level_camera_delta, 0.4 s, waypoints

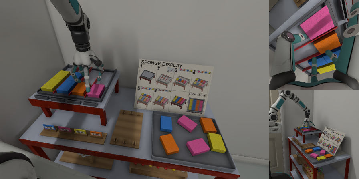R -210 372 550, 0 100 1, -100 -1 7, 80, tips 0 -48 147, 113 -36 129, 28 39 147, -28 39 147, -113 -37 129. Base. Camera 596, 3 62 78, 100 -5 0

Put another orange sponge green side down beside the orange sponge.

R642507416501487499501t500499500i500500500m500500500r500500500l500500500 B500500500
